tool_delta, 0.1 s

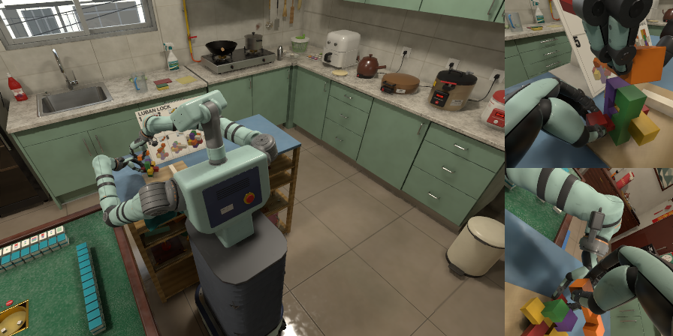R -554 778 1078, -5 99 12, -98 -3 -21, 15, tips 16 26 103, 13 54 105, 3 53 106. L -577 874 1106, 69 72 7, 10 -1 -99, 16, tips 13 -24 104, 20 -51 105, 4 -52 105. Base. Camera 927, -1 62 78, 100 1 0

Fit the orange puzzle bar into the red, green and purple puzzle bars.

R502499515498491487486t500526488i504477491m500496499 L497500504500500500486t505468485i497522489m499510496 B500500500
